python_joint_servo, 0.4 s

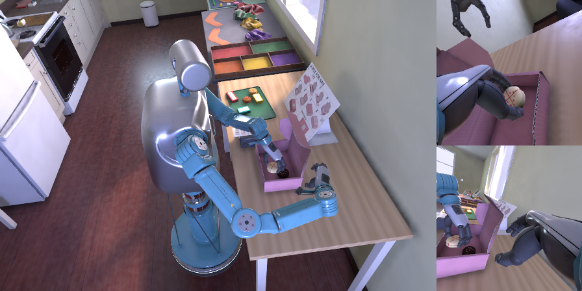R joints 48 54 -38 78 127 -66 -46, 507 -254 218, -12 60 -79, 61 67 42, 57, tips 15 11 124, 21 82 126, 4 83 125. L joints 36 5 -56 106 20 -81 16, 402 -73 97, 0 0 -100, -67 74 0, 51, tips 15 -12 125, 21 -77 126, 4 -78 125. Torso joints 344. Base. Camera 133 -968 1166, 2 72 -70, 99 -11 -9
right.servo_j([0.832, 0.944, -0.665, 1.360, 2.210, -1.153, -0.808])
right.gripper.move(0.057)
right.move_thumb(0.015, 0.011, 0.124)
right.move_index(0.021, 0.082, 0.126)
right.move_middle(0.004, 0.083, 0.125)
left.servo_j([0.626, 0.095, -0.972, 1.849, 0.352, -1.412, 0.282])
left.gripper.move(0.051)
left.move_thumb(0.015, -0.012, 0.125)
left.move_index(0.021, -0.077, 0.126)
left.move_middle(0.004, -0.078, 0.125)
torso.move(0.344)
base.move(0.000, 0.000, 0.000)

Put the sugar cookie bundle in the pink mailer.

right.servo_j([0.831, 0.944, -0.664, 1.359, 2.211, -1.154, -0.809])
right.move_index(0.021, 0.083, 0.126)
left.servo_j([0.548, 0.090, -1.022, 1.657, 0.285, -1.180, 0.252])
left.gripper.move(0.036)
left.move_thumb(0.016, -0.027, 0.123)
left.move_index(0.020, -0.067, 0.124)
left.move_middle(0.004, -0.072, 0.124)
